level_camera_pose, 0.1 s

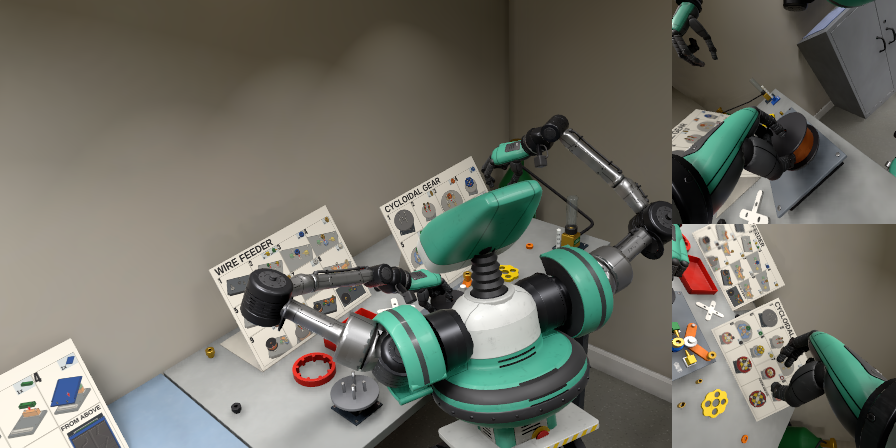R 345 833 1671, -6 95 32, -94 -16 30, 32, tips 15 23 124, 24 70 125, 6 70 125, -10 40 66, -22 39 60. L 140 1050 1442, 29 95 14, -84 32 -44, 13, tips 16 -31 123, 17 -72 125, 6 -45 63, -10 -43 56, -22 -42 51. Base. Camera 1169, -6 48 88, 99 12 0
R586708668494595532406484530032t500500500i500500500m500500500r500500500l500500500 L535762610529595514416532456013t500500500i500500500m500500500r500500500l500500500 B500500500

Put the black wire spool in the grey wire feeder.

Rt500499500r500500499l500499500 L535763610529595515416533456000t505465484i505540482m500501500l501501501
